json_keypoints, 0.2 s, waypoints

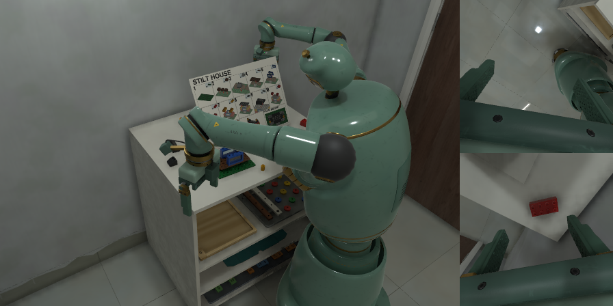R 588 -459 148, 0 0 -100, 96 28 0, 82. L 327 467 254, 0 0 -100, 0 -100 0, 110. Base. Camera -70 1035 926, 39 -69 -61, -87 -50 2
{"right": {"points": [588.3, -459.6, 268.0, 538.9, -473.5, 148.2, 636.9, -445.4, 147.8]}, "left": {"points": [327.4, 466.7, 374.5, 327.4, 401.7, 254.5, 327.3, 531.7, 254.5]}, "base": [0.0, 0.0, 0.000]}

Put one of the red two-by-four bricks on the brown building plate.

{"right": {"points": [598.8, -465.4, 214.4, 550.0, -479.3, 94.3, 648.0, -451.4, 94.5]}, "left": {"points": [327.4, 466.8, 374.3, 327.4, 401.9, 254.3, 327.3, 531.9, 254.3]}, "base": [0.0, -0.2, 0.000]}
